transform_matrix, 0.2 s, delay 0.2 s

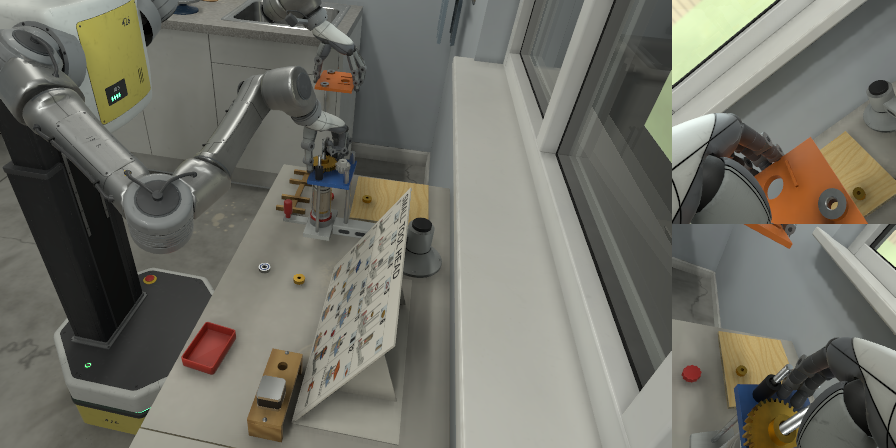R 596 -3 252, 1 1 -100, 62 79 2, 69, tips 12 8 134, 25 94 136, 7 94 135, -11 44 71. L 572 251 341, 0 0 -100, -100 -1 0, 91, tips 10 2 134, 25 -106 136, 7 -104 136, -11 -106 131. Base. Camera 779 -954 816, -12 78 -61, 98 19 5
right matrix: -0.788 0.616 0.012 0.596 0.616 0.788 0.011 -0.003 -0.003 0.016 -1.000 0.252; gripper: 0.069; thumb: 0.012 0.008 0.134; index: 0.025 0.094 0.136; middle: 0.007 0.094 0.135; ring: -0.011 0.044 0.071
left matrix: 0.007 -1.000 -0.001 0.572 -1.000 -0.007 0.000 0.251 0.000 0.001 -1.000 0.341; gripper: 0.091; thumb: 0.010 0.002 0.134; index: 0.025 -0.106 0.136; middle: 0.007 -0.104 0.136; ring: -0.011 -0.106 0.131
base: 0.000 0.000 0.000

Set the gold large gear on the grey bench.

right matrix: -0.793 0.609 0.010 0.597 0.609 0.793 0.010 -0.003 -0.002 0.014 -1.000 0.252; gripper: 0.061; thumb: 0.012 0.012 0.134; index: 0.025 0.090 0.136; middle: 0.007 0.089 0.135
left matrix: 0.007 -1.000 -0.001 0.572 -1.000 -0.007 0.003 0.251 -0.003 0.001 -1.000 0.341; gripper: 0.076; thumb: 0.007 -0.021 0.135; index: 0.024 -0.097 0.138; middle: 0.007 -0.098 0.136; ring: -0.011 -0.101 0.132
